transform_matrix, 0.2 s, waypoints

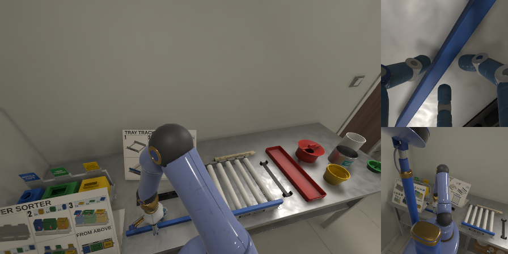R 356 214 37, 0 0 -100, 100 0 0, 38, tips 0 -27 146, 24 13 147, -23 14 147. Base. Camera 24 132 827, 77 -18 -61, -23 -97 0
matrix: -0.003 1.000 -0.003 0.356 1.000 0.003 -0.003 0.214 -0.003 -0.003 -1.000 0.037; gripper: 0.038; thumb: 0.000 -0.027 0.146; index: 0.024 0.013 0.147; middle: -0.023 0.014 0.147
base: 0.000 0.000 0.000

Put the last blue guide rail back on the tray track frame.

matrix: -0.003 1.000 -0.001 0.355 1.000 0.003 -0.003 0.215 -0.003 -0.001 -1.000 0.021; gripper: 0.032; thumb: 0.000 -0.025 0.146; index: 0.020 0.011 0.146; middle: -0.019 0.012 0.146
